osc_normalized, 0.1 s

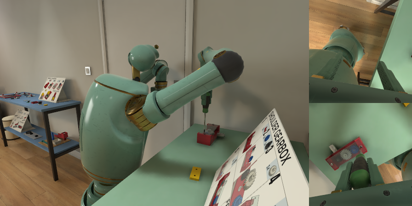R 467 -134 218, 1 -2 -100, -94 -34 0, 29. L 305 61 154, 0 0 -100, 63 -78 0, 75. Base. Camera -3 -829 399, 28 93 -22, 96 -30 -2

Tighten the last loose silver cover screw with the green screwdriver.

[0.000, 0.000, 0.000, -0.005, 0.004, -0.341, 0.63, 0.000, 0.000, 0.000, 0.000, 0.000, 0.000, -0.37, 0.000, 0.000, 0.000]
